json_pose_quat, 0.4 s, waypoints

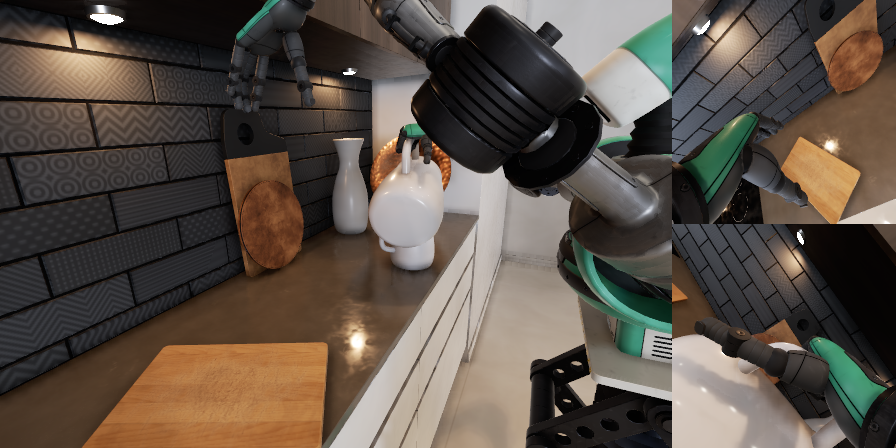R 505 -177 366, 57 -3 -82, 74 46 49, 6, tips 122 16 48, 24 39 62, 6 36 62, -9 32 51, -29 27 53. L 538 261 508, 0 0 -100, -100 0 0, 96, tips 15 12 123, 21 -106 124, 4 -106 125, -13 -107 122, -28 -104 102. Camera 174 688 467, 51 -81 -28, -85 -52 -4
{"right": {"position": [0.505, -0.177, 0.366], "rotation": [0.262, 0.499, 0.814, 0.142], "gripper": 0.006, "thumb": [0.122, 0.016, 0.048], "index": [0.024, 0.039, 0.062], "middle": [0.006, 0.036, 0.062], "ring": [-0.009, 0.032, 0.051], "little": [-0.029, 0.027, 0.053]}, "left": {"position": [0.538, 0.261, 0.508], "rotation": [0.001, 0.707, -0.707, -0.001], "gripper": 0.096, "thumb": [0.015, 0.012, 0.123], "index": [0.021, -0.106, 0.124], "middle": [0.004, -0.106, 0.125], "ring": [-0.013, -0.107, 0.122], "little": [-0.028, -0.104, 0.102]}}

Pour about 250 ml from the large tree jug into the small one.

{"right": {"position": [0.504, -0.181, 0.371], "rotation": [0.252, 0.508, 0.810, 0.152], "gripper": 0.011, "index": [0.023, 0.040, 0.061], "middle": [0.006, 0.044, 0.068], "ring": [-0.009, 0.033, 0.053], "little": [-0.030, 0.027, 0.052]}, "left": {"position": [0.536, 0.262, 0.509], "rotation": [0.001, 0.707, -0.707, 0.000]}}
